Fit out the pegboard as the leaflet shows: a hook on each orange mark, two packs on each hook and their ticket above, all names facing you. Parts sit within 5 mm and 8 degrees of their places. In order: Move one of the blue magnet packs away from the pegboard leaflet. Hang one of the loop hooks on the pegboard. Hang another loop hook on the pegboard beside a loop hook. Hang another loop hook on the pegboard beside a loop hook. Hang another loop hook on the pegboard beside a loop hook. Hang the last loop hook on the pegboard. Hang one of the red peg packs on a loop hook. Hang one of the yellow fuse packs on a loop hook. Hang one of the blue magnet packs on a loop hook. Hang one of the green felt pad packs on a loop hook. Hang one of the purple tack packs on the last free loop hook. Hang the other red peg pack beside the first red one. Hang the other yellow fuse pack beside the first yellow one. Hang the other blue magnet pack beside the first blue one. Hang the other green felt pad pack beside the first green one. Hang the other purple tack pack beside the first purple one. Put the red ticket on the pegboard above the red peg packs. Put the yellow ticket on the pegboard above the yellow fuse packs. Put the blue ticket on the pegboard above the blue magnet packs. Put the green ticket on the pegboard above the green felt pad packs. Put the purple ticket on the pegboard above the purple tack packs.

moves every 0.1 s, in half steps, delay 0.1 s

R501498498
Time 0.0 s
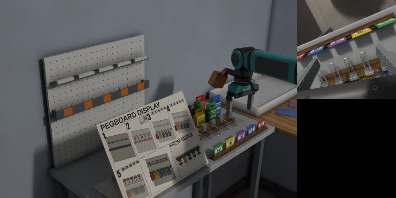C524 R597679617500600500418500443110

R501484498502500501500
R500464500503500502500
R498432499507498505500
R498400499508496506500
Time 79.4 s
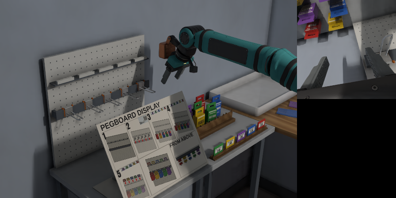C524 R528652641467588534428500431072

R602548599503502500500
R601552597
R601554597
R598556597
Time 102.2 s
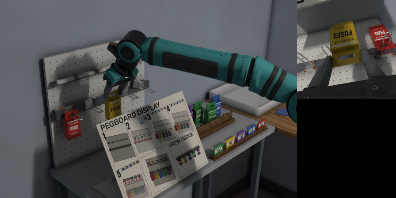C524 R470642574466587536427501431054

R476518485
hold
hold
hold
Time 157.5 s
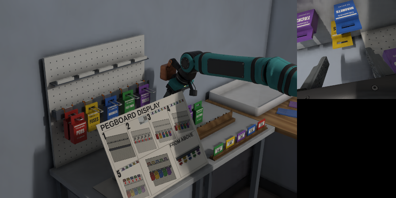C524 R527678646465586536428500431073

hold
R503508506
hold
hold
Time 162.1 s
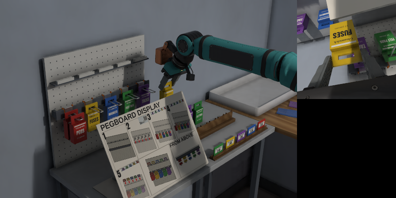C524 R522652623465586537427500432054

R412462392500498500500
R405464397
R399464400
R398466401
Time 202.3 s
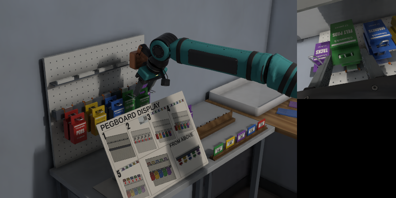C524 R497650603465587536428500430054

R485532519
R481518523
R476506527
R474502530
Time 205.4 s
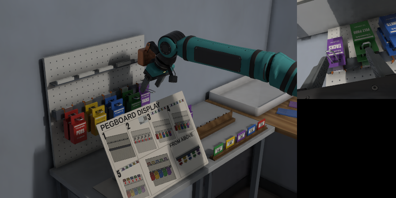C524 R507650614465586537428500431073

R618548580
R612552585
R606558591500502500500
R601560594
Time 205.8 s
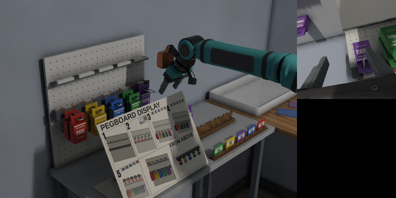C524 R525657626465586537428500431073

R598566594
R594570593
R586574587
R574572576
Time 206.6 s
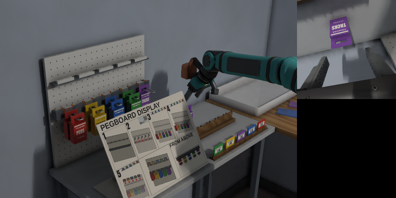C524 R551678652465586537427500431073

hold
R503500500
hold
hold
hold
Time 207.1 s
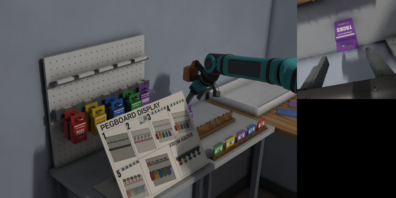C524 R553681654465586537427500431073

hold
R499498499
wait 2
R492514503499500499500
R486530509
R476550516
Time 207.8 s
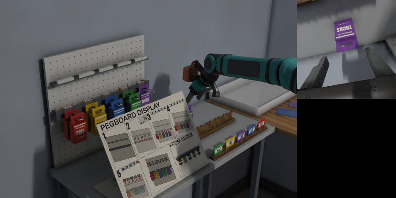C524 R552682654465586537427500431073

R474558522
R476554519
R482544516
R489526509
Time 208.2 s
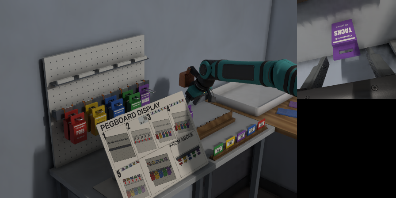C524 R549689657466587536427500431073

hold
hold
hold
hold
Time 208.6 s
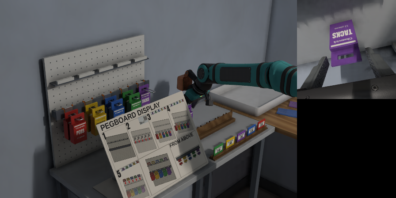C524 R547694658466587536427500431073

R500498497500500500475
hold
hold
R501498499
R501488499
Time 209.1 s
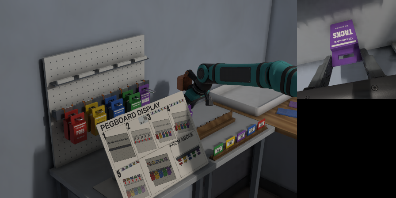C524 R547694658466587536427500431054

R501470499500500500492
R497440492
R492410482
R481390465
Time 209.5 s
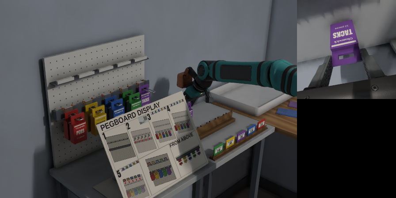C524 R547691658466587536427500431054

R472382448
R463382435
R457386423
R452392417
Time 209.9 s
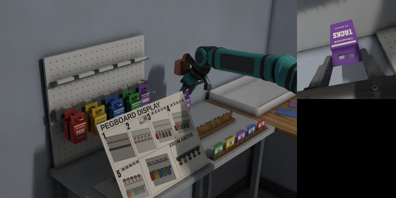C524 R542671650466587536427500432054

R448396412
R445400410
R442404410
R436408410
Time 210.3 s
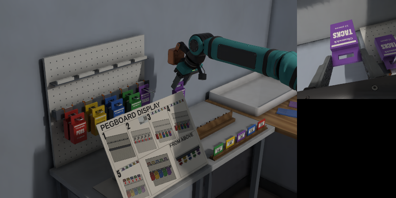C524 R535657639466587537427500432054

R432414412
R427434420
R423460433
R431486451
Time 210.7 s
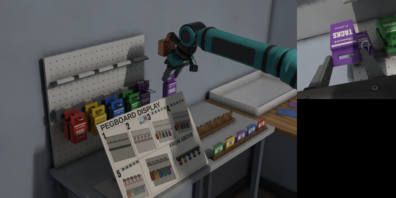C524 R525644625466587537427501432054

R447506466
R467512480
R484510488500498500500
hold
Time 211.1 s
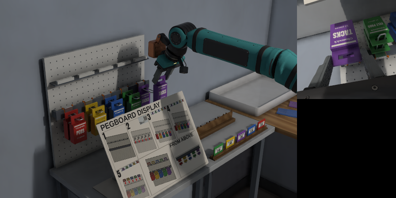C524 R515644619466587536427500432054

hold
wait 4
R504496501
hold
hold
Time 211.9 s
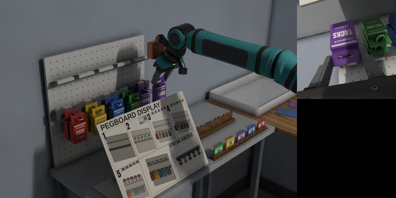C524 R514644618466587536428500431054

hold
hold
R501514499
R499532501
R497550503500500503500
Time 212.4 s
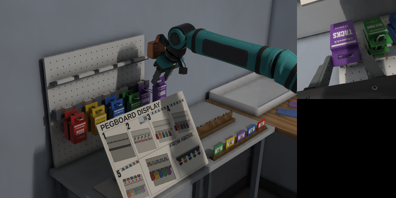C524 R514644619466587536428500431054

R496558504
R493558507
R489552512
R483536517
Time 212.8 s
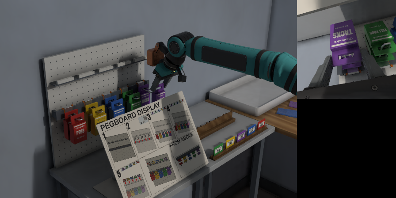C524 R513652619465587536428500431054

R479522522
R475508526
R474502530
R474502530501500501500
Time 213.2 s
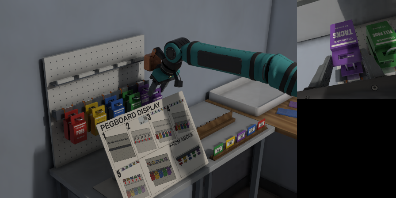C524 R510658623465587536428500431054

R475504529
R482504519
hold
hold
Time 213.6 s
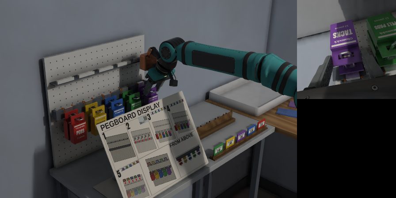C524 R506659627465586536428500431054

hold
hold
R503498500500500500517
hold
hold
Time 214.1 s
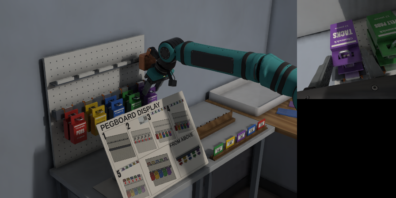C524 R505659628465586537428500431054

R501496499
R506488494
R512470487
R526454481
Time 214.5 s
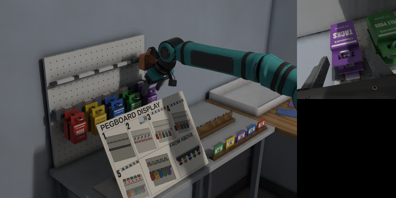C524 R505659628465586537428500431071

R542438476501500501500
R566444480
R595460488503500503500
R617486499504500504500
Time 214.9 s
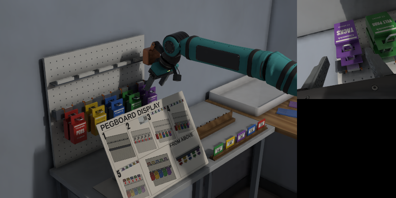C524 R511652625465586537428500431071

R635508510506500506500
R640524515506500506500
R642536520506500506500
R640542521
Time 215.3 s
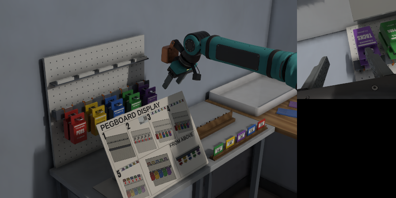C524 R530651626462584539428500431071

R640546521506500503500
R639548520507500504500
R639548520507500504500
R637548519506502506500
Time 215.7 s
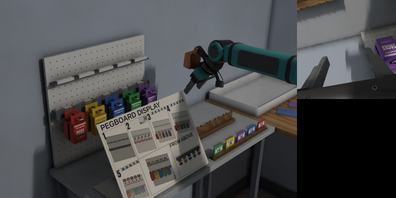C524 R551659629460582541428499430071

R637550519506502506500
R637552519506502506500
R638552519507500504500
R636550520507500504500
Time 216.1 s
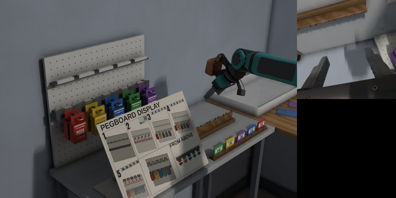C524 R573667632457579544428499431071

R636552520507500504500
R637552519507502504500
R637552519507502504500
R636554521
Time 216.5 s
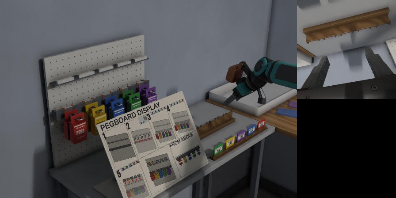C524 R591674635455576546428499430071

R635556522504500504500
R632560522504500504500
R631564523504500504500
R619568521506500503500
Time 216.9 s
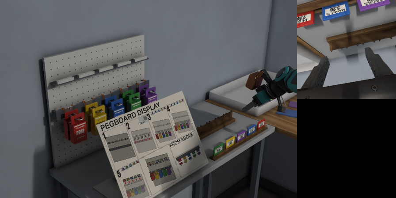C524 R613683639453574548428499431071

R602568521
R578562517504502501500
R555552515
R533536509
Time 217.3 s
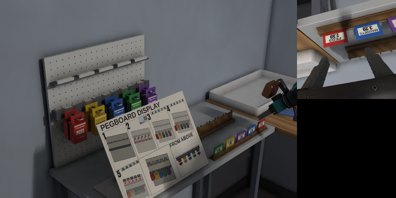C524 R632695643451571550428500430071

hold
R507508501500500500500
hold
hold
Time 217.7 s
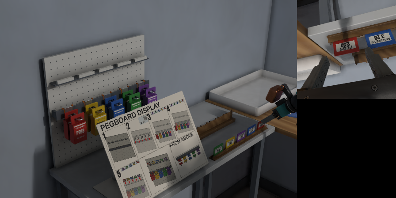C524 R636700644451571551428500431071

hold
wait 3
R497498494
hold
hold
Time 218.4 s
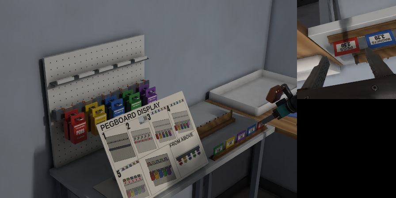C524 R636700644451571551428500431071

hold
R499496499
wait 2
R490508507
R483520517
R474534527
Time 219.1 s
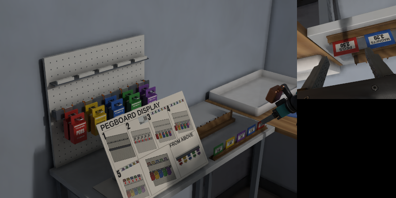C524 R636700644451571551428500431071

R470540535
R471538530
R475532523
R485518513
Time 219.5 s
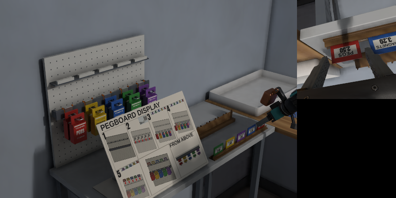C524 R632705649451571551428499431071

hold
hold
hold
R500498497
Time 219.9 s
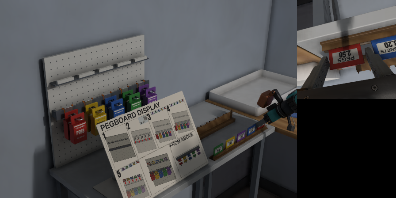C524 R630708651451571551428500431071

hold
R500498497500498500483
hold
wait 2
R500494497
